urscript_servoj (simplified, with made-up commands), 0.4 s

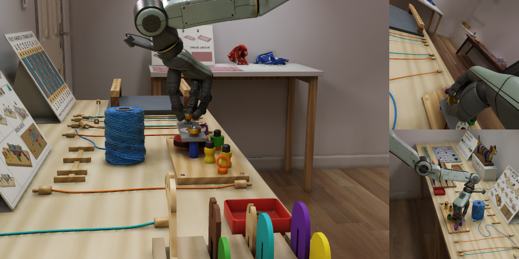R joints -9 41 38 -23 -109 141, 626 -10 90, 0 -1 -100, -70 -71 0, 18, tips 19 36 148, 31 73 150, 8 75 149, -13 52 68. Torso joints 782. Camera 514 1228 318, 7 -97 -21, -100 -8 1
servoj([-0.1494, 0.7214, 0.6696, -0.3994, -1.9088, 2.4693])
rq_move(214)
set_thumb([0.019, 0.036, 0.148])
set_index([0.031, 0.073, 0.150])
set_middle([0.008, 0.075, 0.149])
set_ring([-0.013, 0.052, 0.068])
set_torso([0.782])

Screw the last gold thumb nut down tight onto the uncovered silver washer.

servoj([-0.1472, 0.7296, 0.6498, -0.3889, -1.9004, 2.4730])
rq_move(210)
set_thumb([0.019, 0.035, 0.148])
set_index([0.031, 0.074, 0.150])
set_middle([0.008, 0.076, 0.149])
